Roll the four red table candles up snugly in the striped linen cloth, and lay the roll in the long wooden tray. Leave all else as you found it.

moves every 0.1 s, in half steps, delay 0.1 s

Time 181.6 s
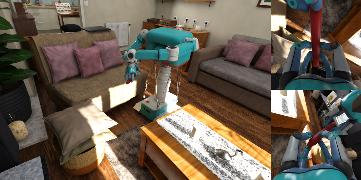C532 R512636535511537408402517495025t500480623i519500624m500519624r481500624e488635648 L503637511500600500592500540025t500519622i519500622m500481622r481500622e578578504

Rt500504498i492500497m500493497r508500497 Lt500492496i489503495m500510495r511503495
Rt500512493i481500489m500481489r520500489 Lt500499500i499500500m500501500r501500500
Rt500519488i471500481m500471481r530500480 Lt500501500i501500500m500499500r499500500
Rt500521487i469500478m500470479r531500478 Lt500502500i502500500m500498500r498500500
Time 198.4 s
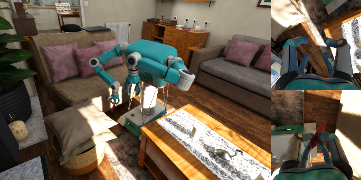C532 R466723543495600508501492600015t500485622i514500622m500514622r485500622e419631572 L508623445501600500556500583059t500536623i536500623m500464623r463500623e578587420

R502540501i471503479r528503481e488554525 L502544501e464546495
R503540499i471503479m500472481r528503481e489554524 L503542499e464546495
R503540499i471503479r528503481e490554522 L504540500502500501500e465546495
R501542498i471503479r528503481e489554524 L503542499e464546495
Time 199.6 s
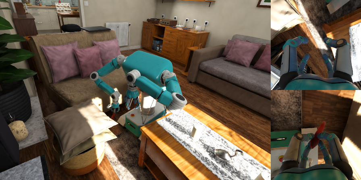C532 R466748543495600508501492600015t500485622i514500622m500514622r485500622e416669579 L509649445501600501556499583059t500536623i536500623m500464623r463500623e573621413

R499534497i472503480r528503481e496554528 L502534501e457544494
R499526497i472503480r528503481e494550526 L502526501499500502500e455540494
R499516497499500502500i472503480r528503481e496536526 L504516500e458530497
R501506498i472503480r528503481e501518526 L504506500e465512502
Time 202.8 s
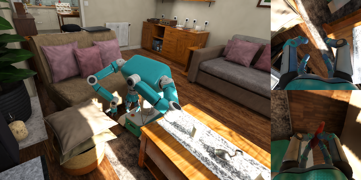C532 R459763546485598516502484599015t500485622i514500622m500514622r485500622e415662546 L509656445500600500556500583059t500536623i536500623m500464623r463500623e569634411

R465538519515500517500i472502480m499473481r529502480e506530513
R467538519513500516500i472502481r529502480e503540525
R469538520514500514500t500518489i472502480m499473481r529502480e506538524
R467538519514500514500i472502480m499473481r529502480e510532512
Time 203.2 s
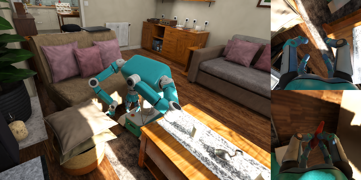C532 R450772552473592528505472596015t500485621i514500622m500514622r485500622e417669548 L509656445500600500556500583059t500536623i536500623m500464623r463500623e569634411

R476526512510500512500i472502481m499473481r529502480e509520505
R492510505i472502481m499473481r529502480e502510505
Ri472502481m499473481r529502480e497500507
Ri472502481m499473481r529502480
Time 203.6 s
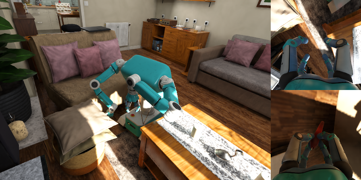C532 R445777554467588533507467594015t500485621i514500622m500514622r485500622e420673549 L509656445500600500556500583059t500536623i536500623m500464623r463500623e569634411

Ri472502481m499473481r529502480
Ri472502480m499473481r529502479e500496494
Ri472502480m499473481r529502479e507486475
Ri472502481m499473481r529502480e514482465
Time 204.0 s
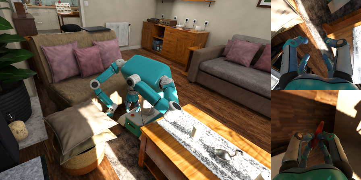C532 R445777554467588533507467594015t500486621i514500622m500514622r485500622e420673548 L509656445500600500556500583059t500536623i536500623m500464623r463500623e569634411

Ri473502481m499473481r529502480e513484466
Ri473502480m499473481r529502479
Ri473502480m499473481r529502479
Ri473502481m499473481r529502479
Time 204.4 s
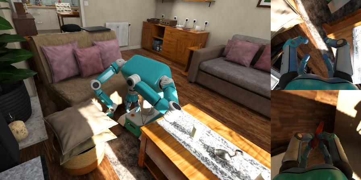C532 R445777554467588533507467594015t500486621i514500622m500514622r485500622e423670540 L509656445500600500556500583059t500536623i536500623m500464623r463500623e569634411

Ri473502481m499473481r529502479
R500502500i473502481m499473481r529502479
R497504501502500501500i473502481m499473481r529502479
R492518510510500508500i473502481m499473481r529502479e508526512
R485534518517500517500i473502481m499473481r529502479e519550522
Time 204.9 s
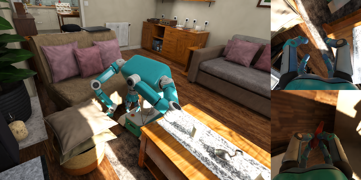C532 R445777554467588534507467594015t500486621i514500622m500514622r485500622e423670541 L509656445500600500556500583059t500536623i536500623m500464623r463500623e569634411

R481542523520500521500i473502481m499473481r529502479e523562528
R482542525520500521500i473502481m499473481r529502479e528564532
R481542527520500521500i473502481m499473481r529502479e532564534
R482538523518500520500i473502481m498473481r529502479e535558533
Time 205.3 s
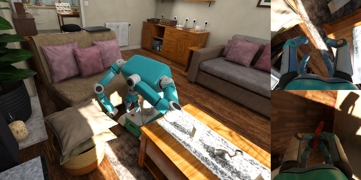C532 R440786560454576547513454588015t500486621i514500622m500514622r485500622e429682545 L509656445500600500556500583059t500536623i536500623m500464623r463500623e569634411

R488522515512500513500i473502481m498473481r529502479e524538522
R496506505i473502481m498473481r529502479
Ri473502481m498473481r529502479
Ri473502481m498473481r529502479
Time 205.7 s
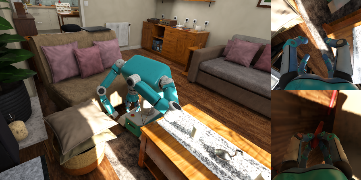C532 R438790563449568552517448584015t500486621i514500622m500514622r485500622e434690549 L509656445500600500556500583059t500536623i536500623m500464623r463500623e569634411

R500504500i473502481m498473481r529502479
R493520502501496503500i473502481m498473481r529502479e514522518
R488540504504494506500i473502481m498473481r529502479e529542530
R483546506506492507500i473502481m498473481r529502479e540550535
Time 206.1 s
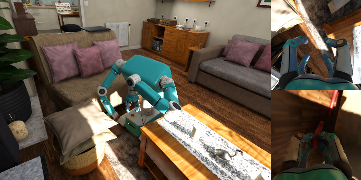C532 R437793563447567552516448584015t500486621i514500622m500514622r485500622e435691550 L509656445500600500556500583059t500536623i536500623m500464623r463500623e569634411

R480544507508492507500i473502481m498473481r529502479e545546532
R485538505504492506500i473502482m498473482r529502479e544538525
R491534507503494503500i473502482m498473482r529502479
R492528505499494502500i473502482m498473482r530502479
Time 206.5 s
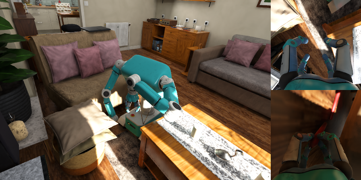C532 R433802565441562552514444582015t500485622i513500622m500514622r485500623e445701556 L509656445500600500556500583059t500536623i536500623m500464623r463500623e569634411

R494524504i473502482m498474482r530502478
R495522502498496499500t500520487i473502482m498474482r530502478
R495522502499494497500i473502482m498474483r530502478
R492520503498494499500i474501483m498475484r530501478
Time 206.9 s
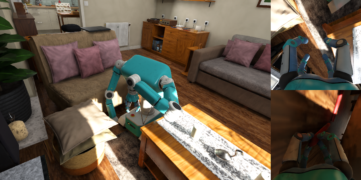C532 R432807565439560551513444582016t500484623i514500622m500513621r485500623e452705558 L509656445500600500556500583059t500536623i536500623m500464623r463500623e569634411

R492514505500496500500i474501483m498475484r530501478
R491502507501498503500i474501483m498475484r531501478
R488492510502498505500i474501482m498475484r531501477
R487490512503498508500t499522486i474501482m498475484r531501477
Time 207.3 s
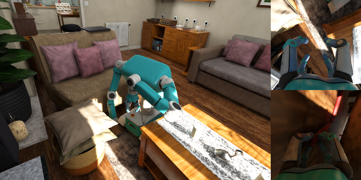C532 R430808567436557551513442580016t500483623i514500622m500513621r485500623e457708559 L509656445500600500556500583059t500536623i536500623m500464623r463500623e569634411

R487488512505498508500m497475484r530501477
R487486512507498509500i474501483m497475484r530501478
R488486510507498509500i474501483m497475484r530501478
R493490506t499520487m497475484
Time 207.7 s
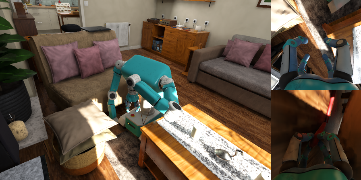C532 R427805569432551553515439578015t500485622i513500622m500513621r485500623e458708560 L509656445500600500556500583059t500536623i536500623m500464623r463500623e569634411

Rt499520487m497475483
Rm497475483
Rm497475483
Rm497475483
Rm497475483
R499498502m497475484
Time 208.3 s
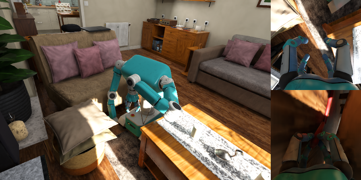C532 R426804570431548553516438577015t500485622i514500622m500513622r485500622e458708560 L509656445500600500556500583059t500536623i536500623m500464623r463500623e569634411

R499498504m497475484
Rm497475484r530500478
Rm497475484
Rm497475484
Rm497475484
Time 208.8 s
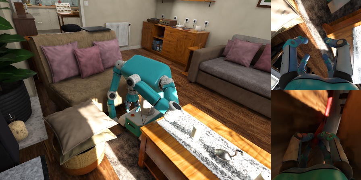C532 R426804570431549553516438577015t500485622i514500622m500514622r485500622e458708561 L509656445500600500556500583059t500536623i536500623m500464623r463500623e569634411

R500494500503500503500m497475484
R499488502504500506500m497475484
R499486502506500507500t499520487m497475483
R494486500505500508500t499520487m497475483
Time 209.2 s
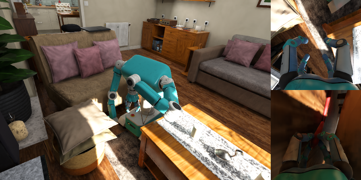C532 R425803570429545554518437576015t500485622i514500622m500514622r485500622e459709560 L509656445500600500556500583059t500536623i536500623m500464623r463500623e569634411

R496484500505500508500t499520487m497475483
R496482500507500509500m497475483
R497486501506500507500t499520487m497475483
Rm497475483r530500477
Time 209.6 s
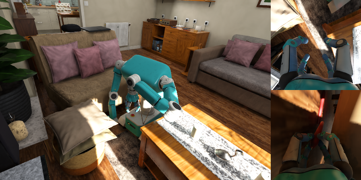C532 R424800570427539556522435573015t500485622i514500622m500514622r485500622e462709560 L509656445500600500556500583059t500536623i536500623m500464623r463500623e569634411

Rt499520488m497475484
Rt499520488m497475484
Rt499520487m497475483r530499478
R496498505t499520487m497475483
R487500512t499520487m497475483
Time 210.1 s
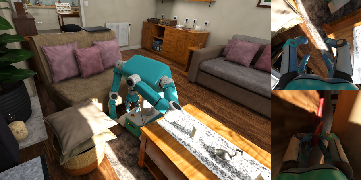C532 R424800570427538557522435572015t500485622i514500622m500514622r486500622e462709560 L509656445500600500556500583059t500536623i536500623m500464623r463500623e569634411

R480500518t499520487m497475483r530499478
R478500519i474499483m497475484r530499478
R481500516i474499483m497475484r530499478
R483498515i474499483m497475484r530499478
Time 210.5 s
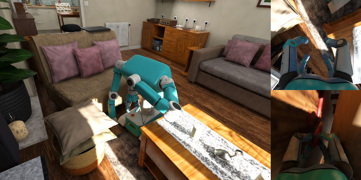C532 R420800573427538557522435572015t500485622i514500622m500514622r486500622e461710562 L509656445500600500556500583059t500536623i536500623m500464623r463500623e569634411

R487498512t499520487m497475483r530499478
R486498509t499520487i474499482m497475483r530499478
R490496509t499520487i474499482m497475483r530499478
Ri474499483m497475484r530499478
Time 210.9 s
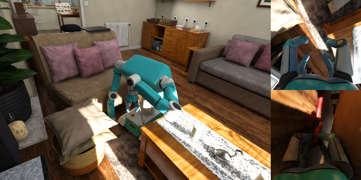C532 R417801575427538557522434572015t500485621i514500622m500514622r486500622e460710564 L509656445500600500556500583059t500536623i536500623m500464623r463500623e569634411

Ri474499483m497475484r530499478
Rt499520487i474499483m497475483r530499478
Rt499520487i474499483m497475483r530499478
R502498501i474499483m497475484r530499478
R501500503i474499483m497475484r530499478
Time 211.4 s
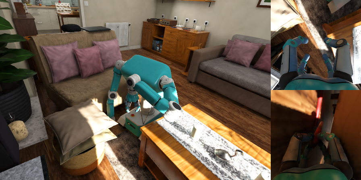C532 R416801576427538557522435572015t500485621i514500622m500514622r486500622e459710564 L509656445500600500556500583059t500536623i536500623m500464623r463500623e569634411

R501502503t499520487i474499483m497475483r530499478
R503500503498500499500t499520487i474499483m497475483r530499478e512506507
R516496487497500497500i474499483m497475484r530499478e481494495
R530488456495500496500t499520487i474499483m497475484r530499478e469486475
